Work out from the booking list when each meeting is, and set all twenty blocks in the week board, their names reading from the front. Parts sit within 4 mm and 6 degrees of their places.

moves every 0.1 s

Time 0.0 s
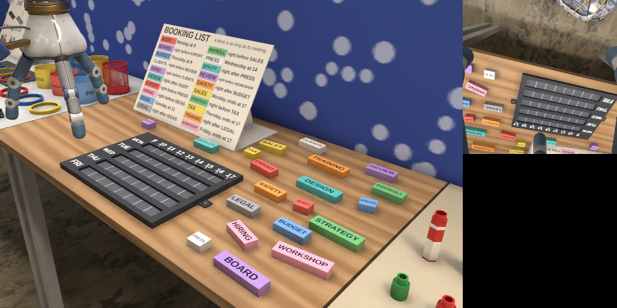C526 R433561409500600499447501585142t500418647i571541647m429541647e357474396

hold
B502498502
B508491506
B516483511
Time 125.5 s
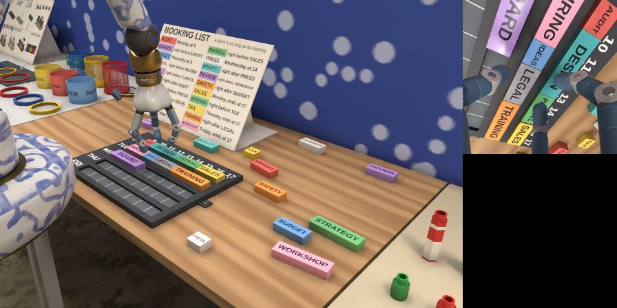C526 R457610492506600506570491570048t500456647i523514646m477513647e423480452

R548500498501502499500
R548500497501503499500
R548500496501503499500
R548500497501502499500
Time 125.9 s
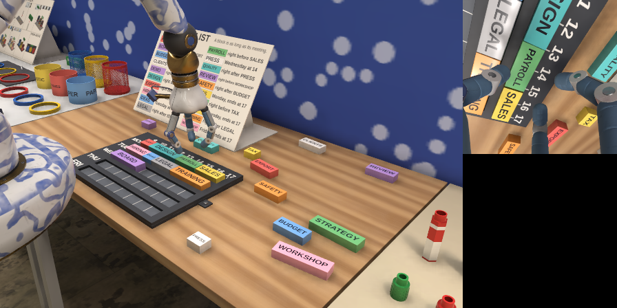C526 R478610491507599507573490568048t500456647i523514646m477513647e435485450

R548499497500502499500
R548500497500503499500
R549501497501503499500
R548500498501502499500
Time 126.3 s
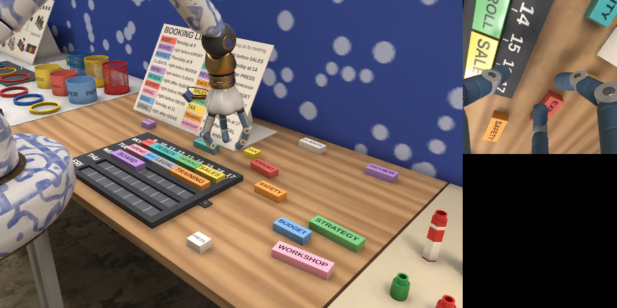C526 R499610489507599507575490565048t500456647i523514646m477513647e445492448

R548498498501502499500
R545500497501503499500
R542504497
R532509498
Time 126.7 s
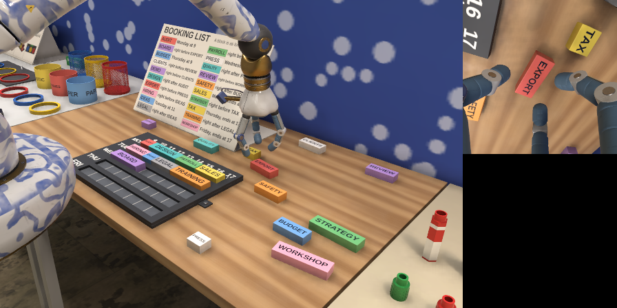C526 R516611489508599507577489563048t500456647i523514646m477513647e455502447

R521512499
R511512499
R504510500
R500506500
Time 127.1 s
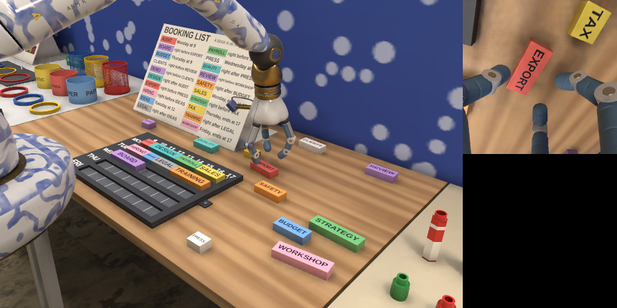C526 R522616488508599508577489563048t500456647i523514646m477513647e459509447

hold
hold
hold
R500501500
R500504500
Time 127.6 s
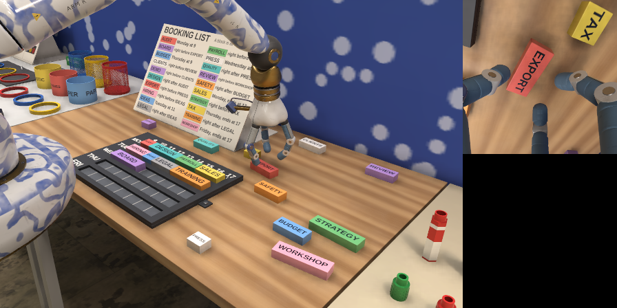C526 R522616488508599508577489563048t500456647i523514646m477513647e459509447

R499507501
R499509501500501499500
R499510500
R499511500
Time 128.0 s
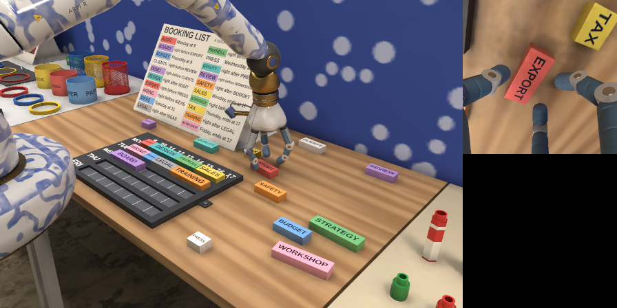C526 R521620489509599508577488562048t500456647i523514646m477513647e459511448

R499509500
R500505500
R500501500
R500500500
hold
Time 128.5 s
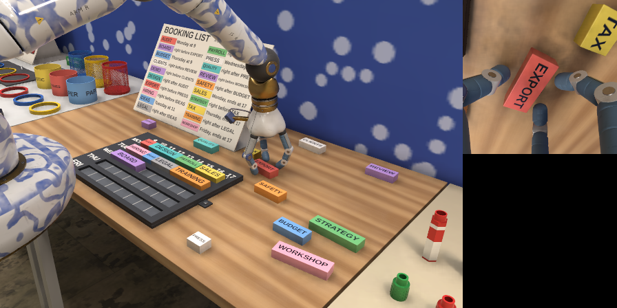C526 R521623489509599508577488562048t500456647i523514646m477513647e460513448

hold
Rt500507500i497498500m503498500
hold
Rt500507500
Rt500507500i497498500m503498500
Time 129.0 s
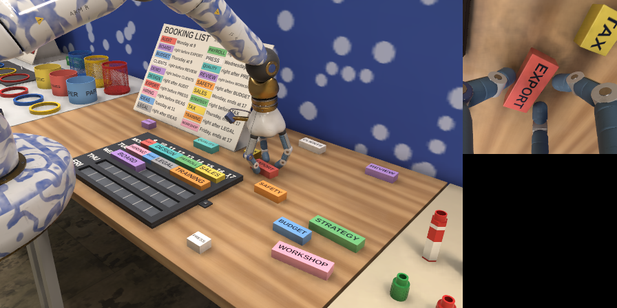C526 R521623489509599508577488562040t500463647i520512646m480512647e460513448

Rt500507500
Rt500507500
Rt500507499
Rt500508498i498498500m502498499
Rt500510498i498497500m503496499
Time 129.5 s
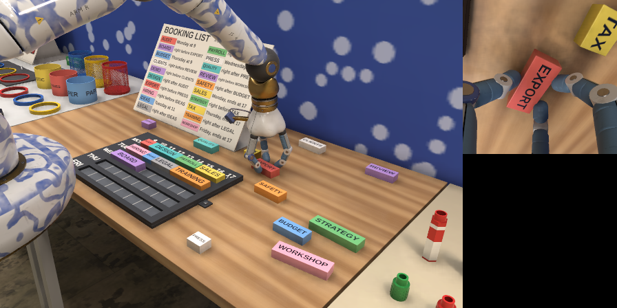C526 R521623489509599508577488562034t500469647i519512647m481512647e459513448

Rt500510497i497495500m503495499
Rt500511497i497494499m503493499
Rt500511496i497493498m503492498
Ri498493498
R500496500
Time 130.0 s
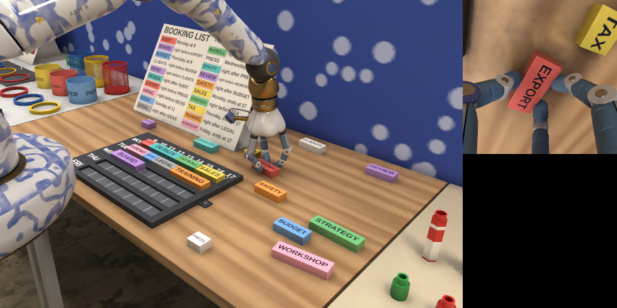C526 R521623489509599508577488562033t500470647i518512648m481512647e460513448

R500491500
R499483500
R497477499
R488473498499499501500
